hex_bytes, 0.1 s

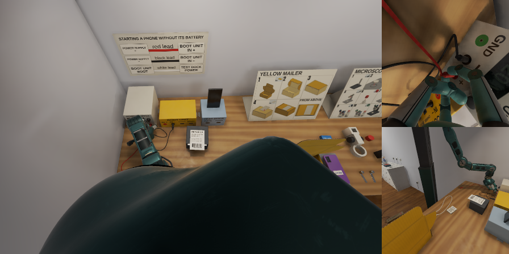R -237 823 423, -2 78 62, -3 -63 78, 20, tips 0 29 104, 12 7 150, -11 7 150. Base. Head -42 62. Camera 861, 0 88 47, 100 0 0

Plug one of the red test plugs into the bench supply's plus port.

7FA81180E800800800F62800800800800800800800800800800800800800800
